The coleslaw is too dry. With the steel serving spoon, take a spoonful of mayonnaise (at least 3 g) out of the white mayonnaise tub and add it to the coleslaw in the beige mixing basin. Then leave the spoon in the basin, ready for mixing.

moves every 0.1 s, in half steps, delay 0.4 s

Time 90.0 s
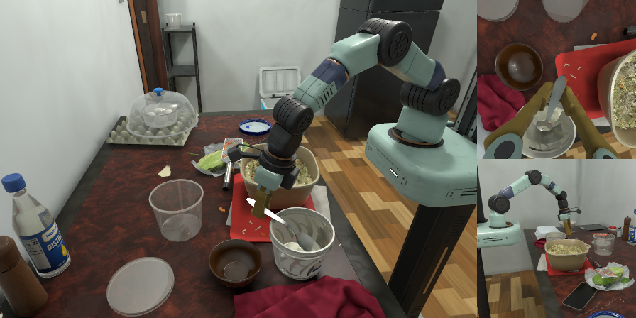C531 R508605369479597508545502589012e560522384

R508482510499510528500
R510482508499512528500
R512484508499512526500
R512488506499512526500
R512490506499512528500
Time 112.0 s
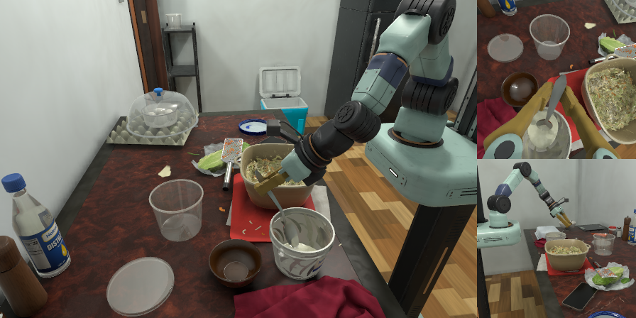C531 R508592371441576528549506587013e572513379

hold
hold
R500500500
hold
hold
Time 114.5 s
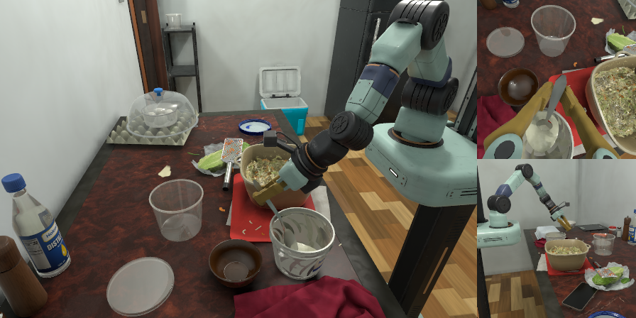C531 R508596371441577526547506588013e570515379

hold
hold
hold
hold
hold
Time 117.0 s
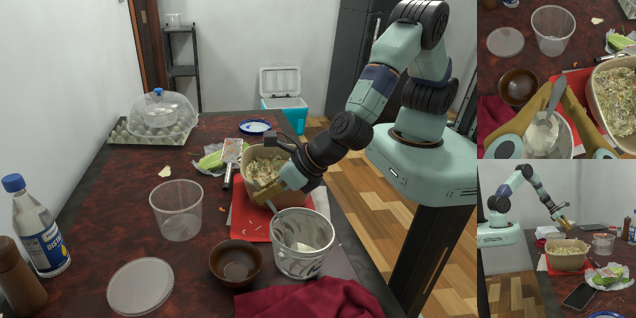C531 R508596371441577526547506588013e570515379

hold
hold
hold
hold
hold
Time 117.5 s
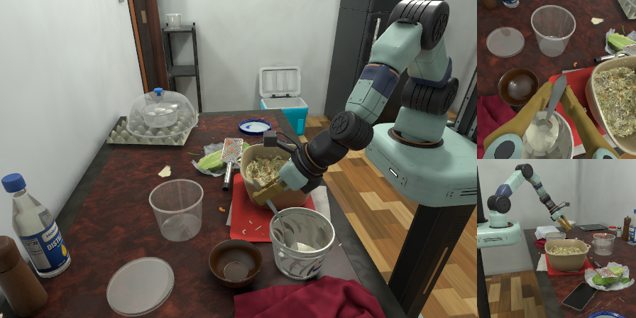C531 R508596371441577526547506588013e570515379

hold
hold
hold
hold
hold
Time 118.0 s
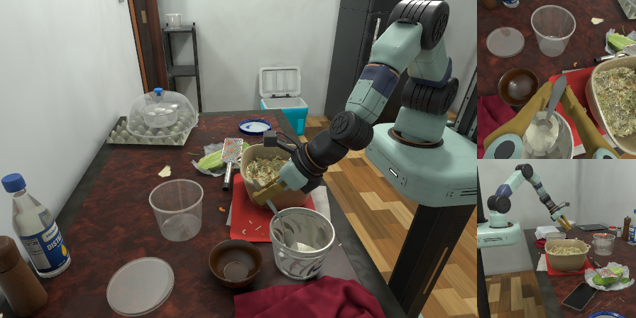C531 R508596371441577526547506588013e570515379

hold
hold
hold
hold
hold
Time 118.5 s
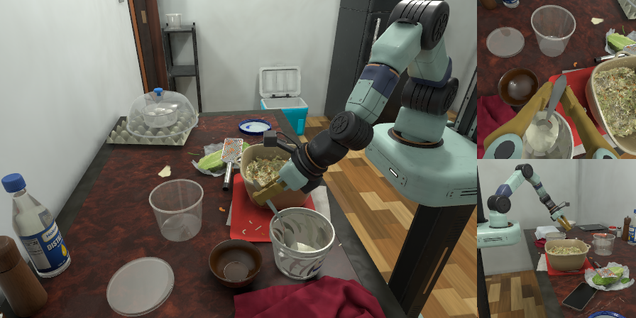C531 R508596371441577526547506588013e570515379

hold
hold
hold
hold
hold
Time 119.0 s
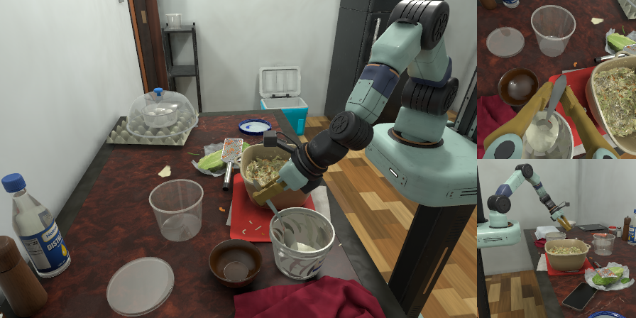C531 R508596371441577526547506588013e570515379

hold
hold
hold
hold
hold
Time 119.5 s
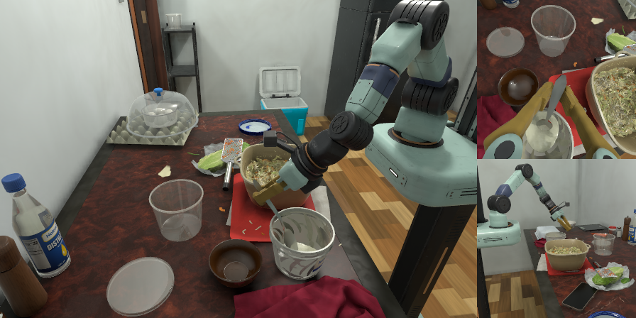C531 R508596371441577526547506588013e570515379

hold
hold
R504500498492496506500
R510500496484492511500
R514502495480492511500
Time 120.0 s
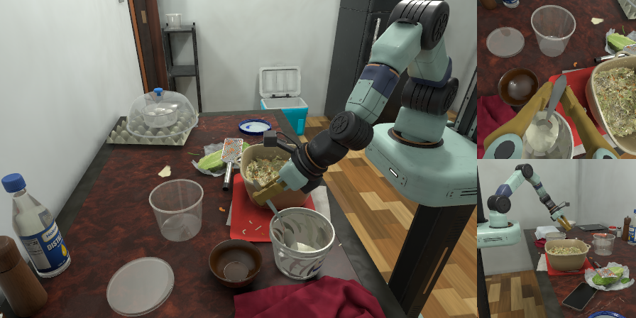C531 R508596371441577526547506588013e570515379

R514504495480492511500
R512504496480492511500
R512504496482492511500
R510504496482492511500
R510508494482492511500
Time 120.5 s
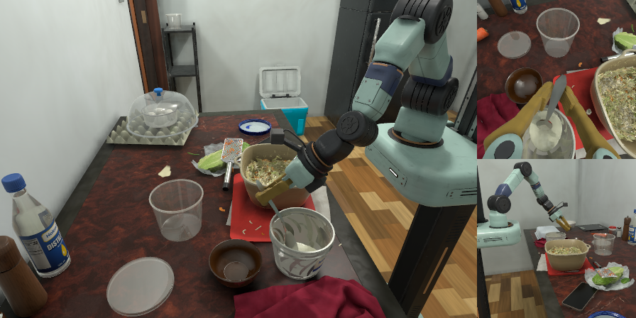C531 R510597370435575516542517589013e572512380

R508520490486494507500
R506528488
R505520484506492494500
R507508482514484487500
R508504488515480481500
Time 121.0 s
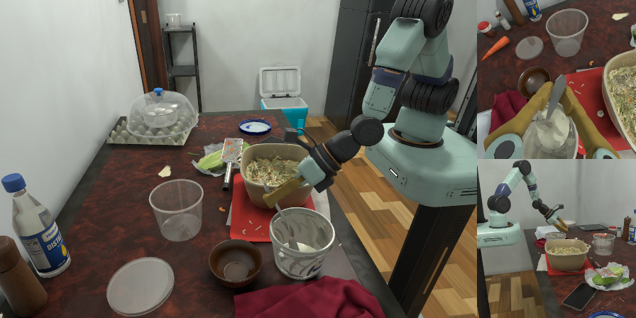C531 R513598369427569500533536587013e572511382

R504506496517480479500
R496506500521484479500
R492506502521488479500
R490506502515488477500
R486502505507490480500
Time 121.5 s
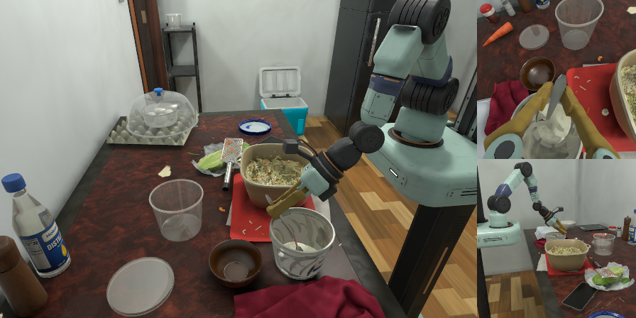C531 R514602365433574496526529592013e571513381

R482500505501490480500
R480498505499494480500
R482496505497500480500
R488496506495506482500
R492498508493510484500
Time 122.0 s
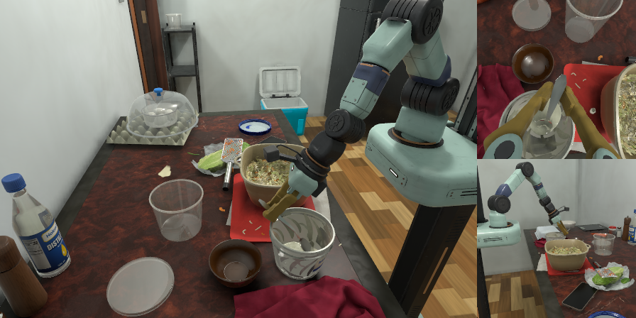C531 R512604366449586500519511598013e569513383

R494500510493512484500
R494502510495514484500
R494502510495514484500
R494502510495514484500
R496502508493514484500
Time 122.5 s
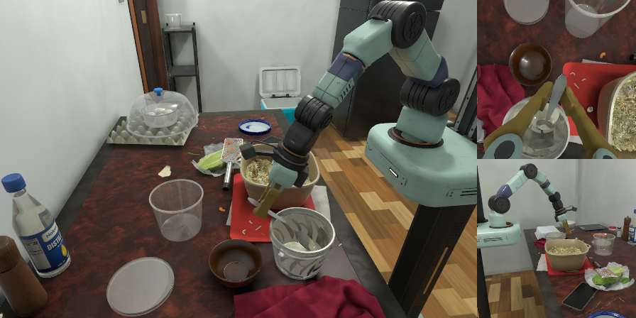C531 R508603367464593498522511597013e564515386

R498504508493516484500
R498502506496512488500
R500500504500504494500
hold
hold
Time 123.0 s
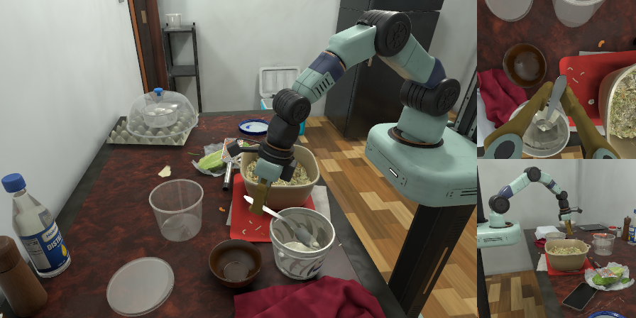C531 R507604370478597496537512592013e560519388

hold
R500500500
hold
hold
hold
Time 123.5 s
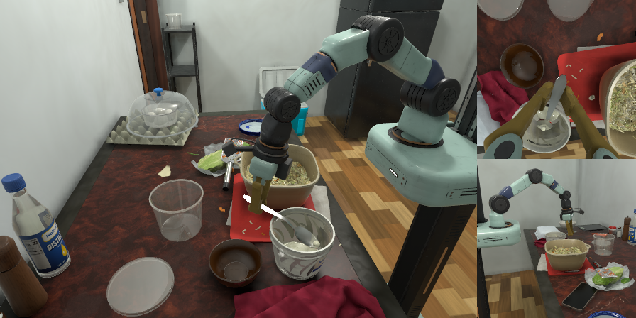C531 R507604371483598496542511590013e558521389

R500500500
hold
hold
hold
hold
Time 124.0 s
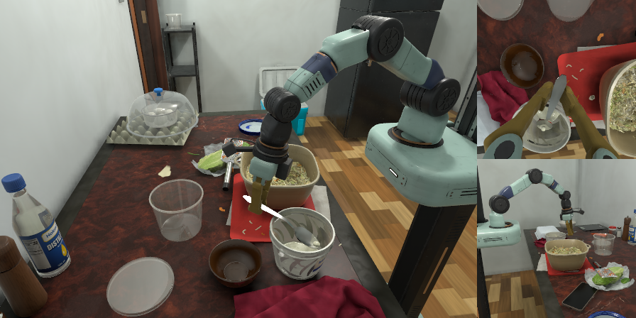C531 R506604371483598496542511590013e558521389

hold
hold
hold
hold
hold
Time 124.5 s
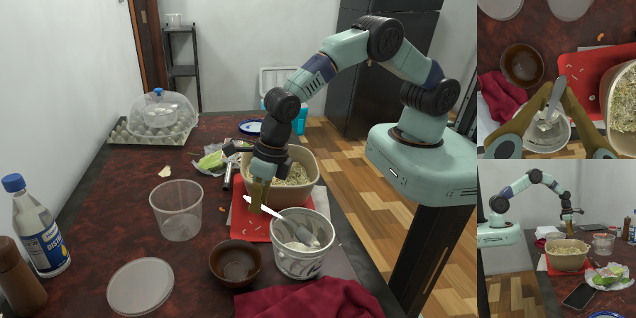C531 R506604371483598496542511590013e558521389

hold
hold
hold
hold
hold
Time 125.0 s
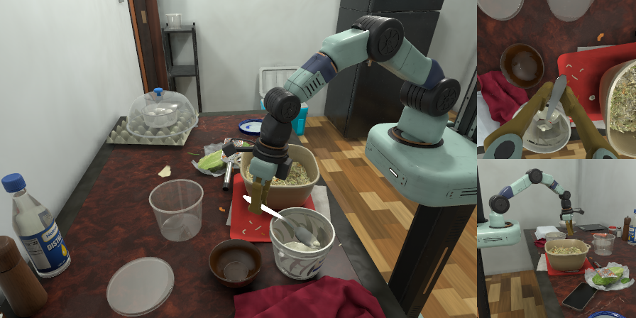C531 R506604371483598496542511590013e558521389

hold
hold
hold
hold
hold
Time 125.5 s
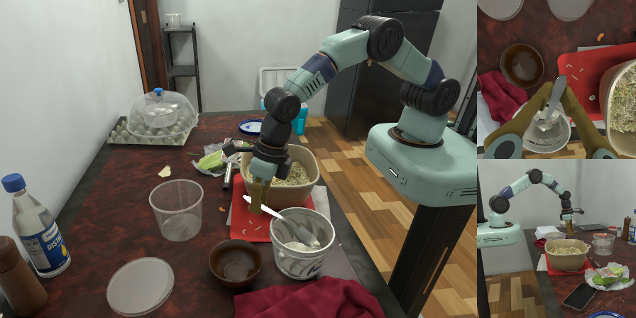C531 R506604371483598496542511590013e558521389

hold
hold
hold
hold
hold
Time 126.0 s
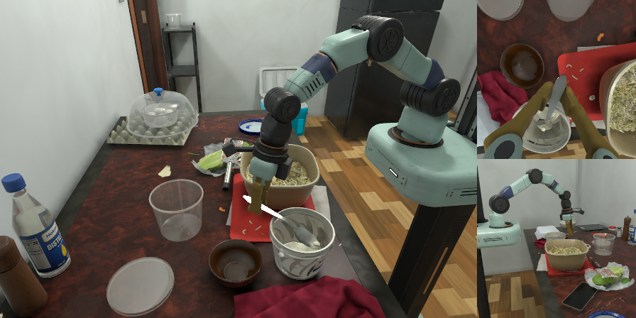C531 R506604371483598496542511590013e558521389

hold
hold
hold
hold
hold
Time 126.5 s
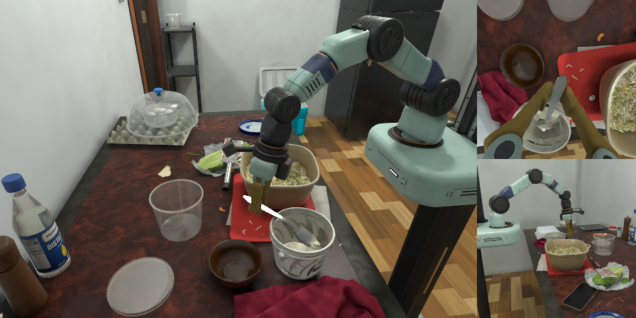C531 R506604371483598496542511590013e558521389

hold
hold
hold
hold
hold
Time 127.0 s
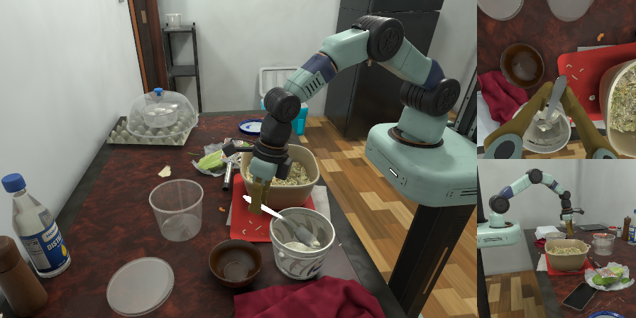C531 R506604371483598496542511590013e558521389

hold
hold
R498496508498508496500
R499494518496518492500
R499490526494526488500
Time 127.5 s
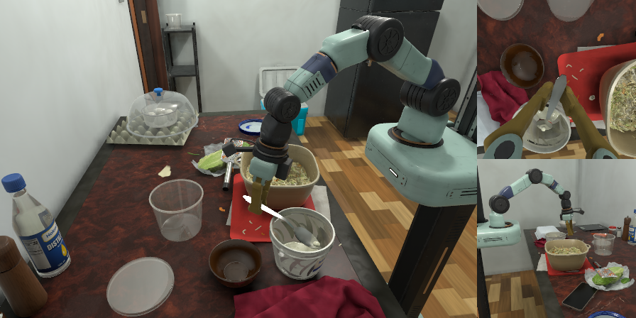C531 R506604371483598496542511590013e558521389

R501488532491530486500
R503486536491532486500
R505482538494534488500
R508476544498536490500
R508472552500536492500
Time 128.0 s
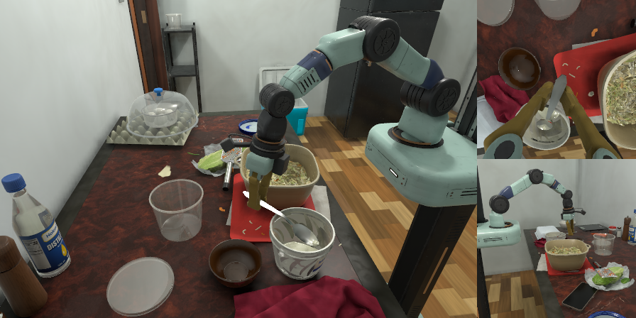C531 R506603374487599494552511585013e557522391

R511474568502532494500
R515478583504528496500
R516484591504524498500
R516490591504518498500
R515494589502516498500
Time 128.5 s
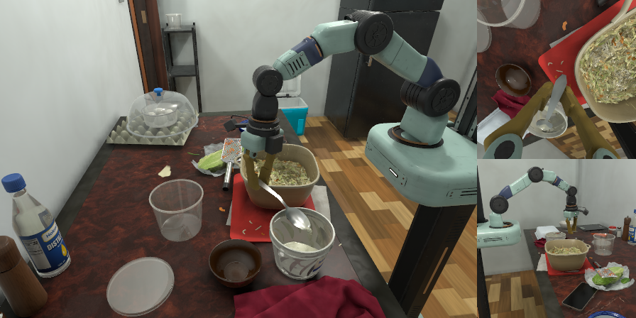C531 R508597385495599491577510563013e557519398

R513496588502514500500
R515498587504512500500
R515500585506512500500
R515500585506512500500
R513498584508512502500
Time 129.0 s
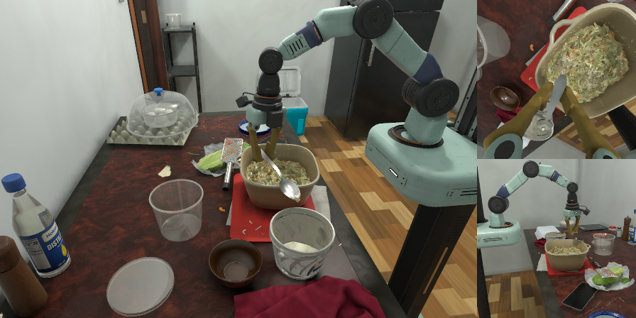C531 R512593408495600493589508545013e561514408

R513498580512512506500
R515500573518512507500
R514502550526508509500
R509502524532504511500
R504502504528502511500
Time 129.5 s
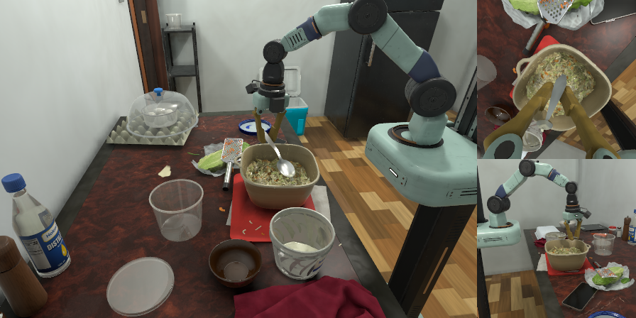C531 R516593431494600497594507535013e564514417

R502502496520500507500
R502502498510500504500
R500500500
hold
hold
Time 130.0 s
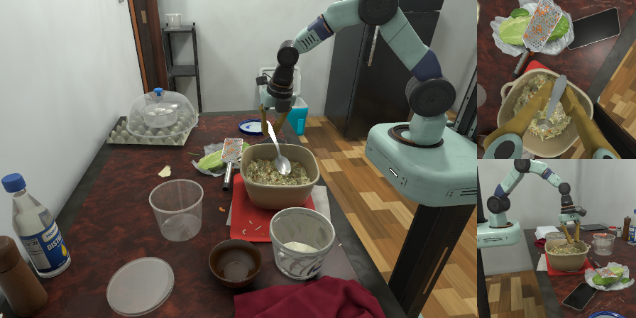C531 R519593442485597520595509530013e568509416

hold
hold
hold
hold
hold
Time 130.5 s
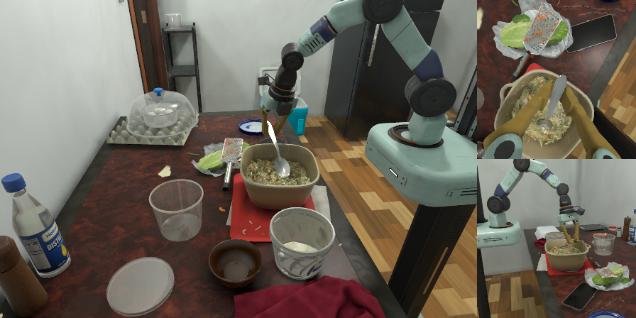C531 R519593441484596524595509530013e569509414

R502492494510500502500
R505482486520500505500
R507474478528500507500
R507472472534500509500
R507472468536500509500
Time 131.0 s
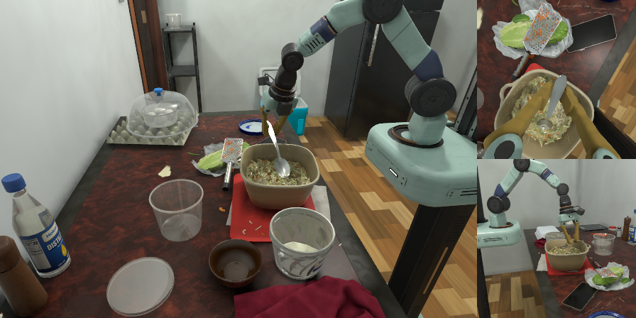C531 R519593441484596524595509530013e569509414

R509474468536500509500
R509476466536500511500
R509480466534500511500
R507486470528502509500
R503492482518502505500
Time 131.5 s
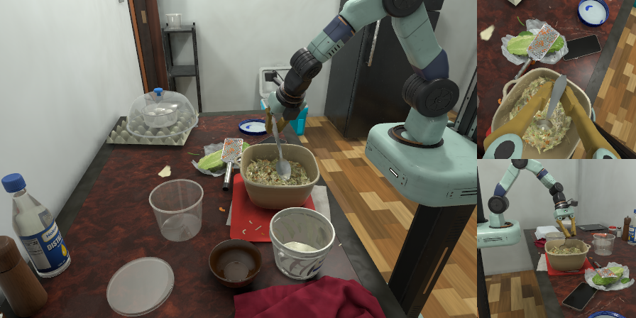C531 R521587435478585549594506532013e573505405

hold
hold
R500500502500500500500
hold
hold
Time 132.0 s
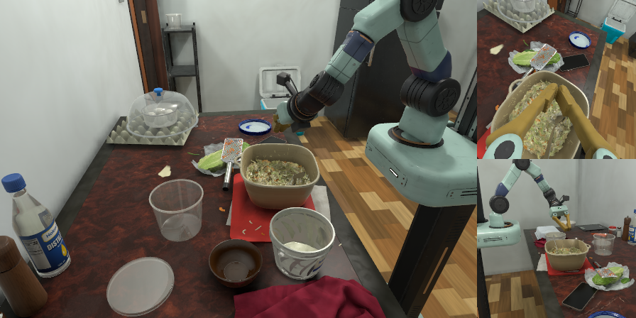C531 R522582427472566570594504534000e572506396

hold
R500500500
hold
hold
hold
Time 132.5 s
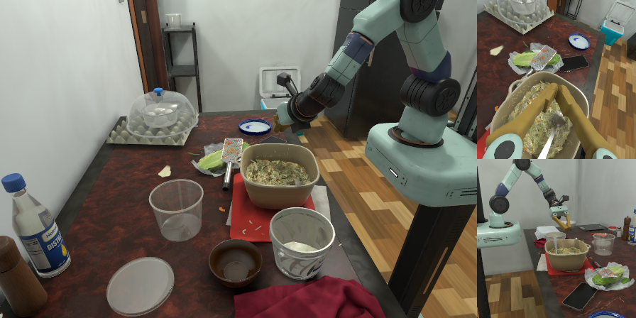C531 R522582427472565570594504534000e572506395

hold
hold
hold
hold
hold
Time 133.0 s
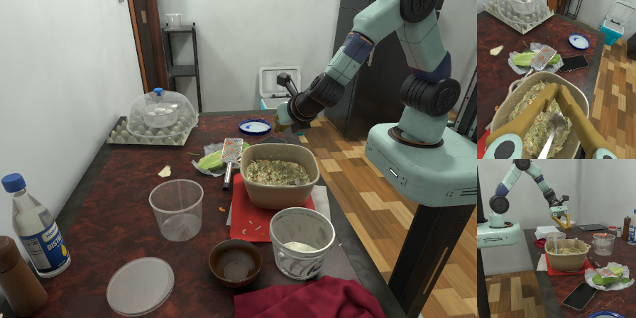C531 R522582427472565570594504534000e572506395

hold
hold
hold
hold
hold
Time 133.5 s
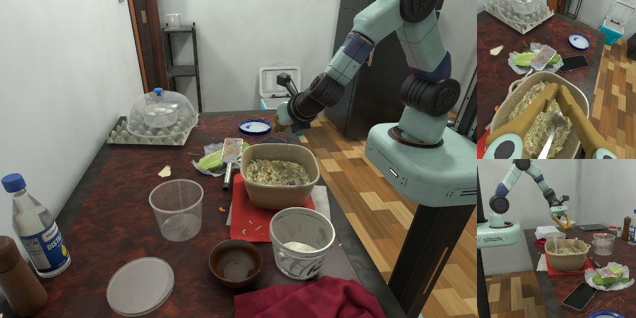C531 R522582427472565570594504534000e572506395

hold
hold
hold
hold
hold
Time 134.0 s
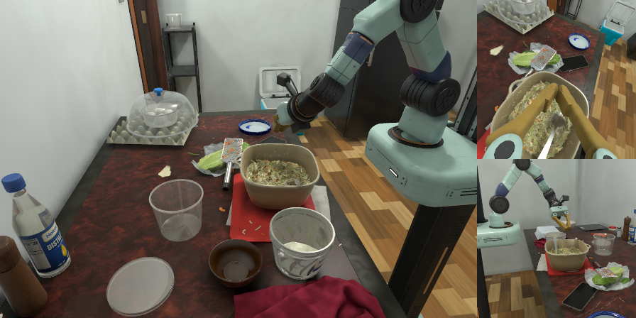C531 R522582427472565570594504534000e572506395

hold
hold
hold
hold
hold
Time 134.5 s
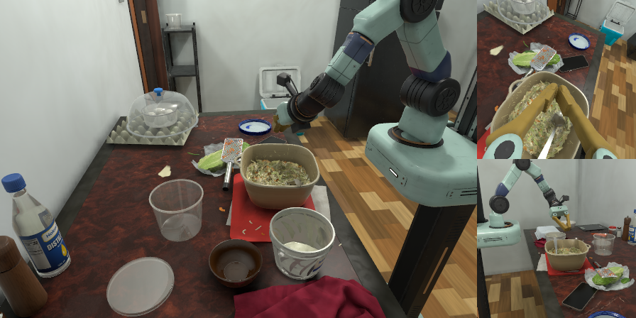C531 R522582427472565570594504534000e572506395

hold
hold
hold
hold
hold
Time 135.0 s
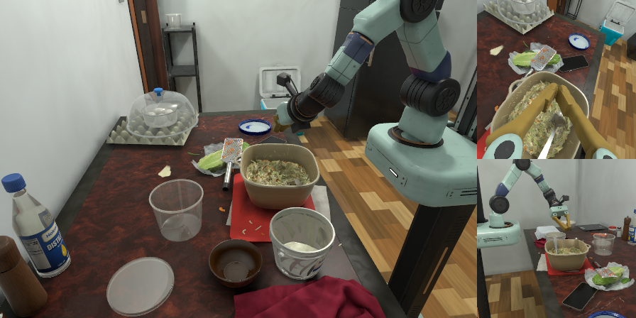C531 R522582427472565570594504534000e572506395

hold
hold
hold
hold
hold
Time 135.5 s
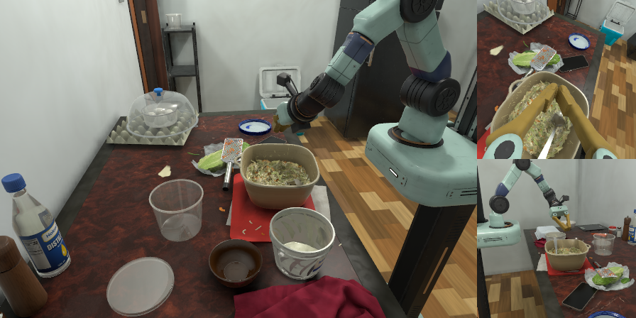C531 R522582427472565570594504534000e572506395

hold
hold
hold
hold
hold
